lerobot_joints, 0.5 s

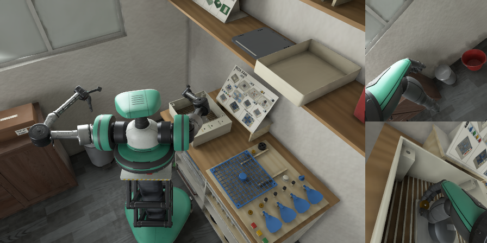R joints 82 26 -109 50 63 -81 121, 605 -332 810, 0 1 -100, 6 -100 -1, 17, tips 16 31 124, 24 61 124, 6 64 125, -9 40 61, -20 39 55. L joints 65 113 -49 136 77 -69 58, 366 405 1095, 0 0 -100, -91 -42 0, 96, tips 15 12 123, 21 -106 124, 4 -106 125, -13 -107 122, -28 -104 102. Torso joints 290. Base. Camera -839 -221 2271, 67 1 -74, 1 -100 -1
{"right_j1.pos": 82.2, "right_j2.pos": 26.0, "right_j3.pos": -108.7, "right_j4.pos": 49.6, "right_j5.pos": 62.7, "right_j6.pos": -80.9, "right_j7.pos": 121.0, "right_grip.pos": 18, "right_thumb_x.pos": 15.5, "right_thumb_y.pos": 30.7, "right_thumb_z.pos": 123.8, "right_index_x.pos": 23.6, "right_index_y.pos": 61.3, "right_index_z.pos": 124.5, "right_middle_x.pos": 6.1, "right_middle_y.pos": 64.0, "right_middle_z.pos": 125.1, "right_ring_x.pos": -9.5, "right_ring_y.pos": 39.9, "right_ring_z.pos": 61.1, "right_little_x.pos": -20.5, "right_little_y.pos": 38.8, "right_little_z.pos": 55.4, "left_j1.pos": 65.0, "left_j2.pos": 113.4, "left_j3.pos": -48.8, "left_j4.pos": 136.2, "left_j5.pos": 76.8, "left_j6.pos": -69.3, "left_j7.pos": 57.7, "left_grip.pos": 100, "left_thumb_x.pos": 15.1, "left_thumb_y.pos": 12.0, "left_thumb_z.pos": 123.1, "left_index_x.pos": 21.1, "left_index_y.pos": -105.7, "left_index_z.pos": 124.2, "left_middle_x.pos": 4.0, "left_middle_y.pos": -106.2, "left_middle_z.pos": 125.3, "left_ring_x.pos": -12.5, "left_ring_y.pos": -106.9, "left_ring_z.pos": 121.5, "left_little_x.pos": -28.1, "left_little_y.pos": -104.4, "left_little_z.pos": 102.2, "t1.pos": 290.2, "forward.pos": 0.0, "left.pos": 0.0, "turn_left.pos": 0.0}

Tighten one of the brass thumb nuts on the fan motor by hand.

{"right_j1.pos": 80.4, "right_j2.pos": 22.5, "right_j3.pos": -106.0, "right_j4.pos": 42.4, "right_j5.pos": 64.0, "right_j6.pos": -84.0, "right_j7.pos": 122.9, "right_grip.pos": 20, "right_thumb_x.pos": 15.7, "right_thumb_y.pos": 29.7, "right_thumb_z.pos": 123.8, "right_index_x.pos": 23.8, "right_index_y.pos": 62.7, "right_index_z.pos": 124.6, "right_middle_x.pos": 5.5, "right_middle_y.pos": 65.6, "right_middle_z.pos": 125.3, "right_ring_x.pos": -9.4, "right_ring_y.pos": 39.9, "right_ring_z.pos": 61.3, "right_little_x.pos": -20.5, "right_little_y.pos": 39.3, "right_little_z.pos": 55.4, "left_j1.pos": 65.1, "left_j2.pos": 113.4, "left_j3.pos": -48.7, "left_j4.pos": 136.4, "left_j5.pos": 76.9, "left_j6.pos": -69.4, "left_j7.pos": 57.8, "left_grip.pos": 100, "left_thumb_x.pos": 15.1, "left_thumb_y.pos": 12.0, "left_thumb_z.pos": 123.1, "left_index_x.pos": 21.1, "left_index_y.pos": -105.7, "left_index_z.pos": 124.2, "left_middle_x.pos": 4.0, "left_middle_y.pos": -106.2, "left_middle_z.pos": 125.3, "left_ring_x.pos": -12.5, "left_ring_y.pos": -106.9, "left_ring_z.pos": 121.5, "left_little_x.pos": -28.1, "left_little_y.pos": -104.4, "left_little_z.pos": 102.2, "t1.pos": 290.1, "forward.pos": 0.0, "left.pos": 0.0, "turn_left.pos": 0.0}
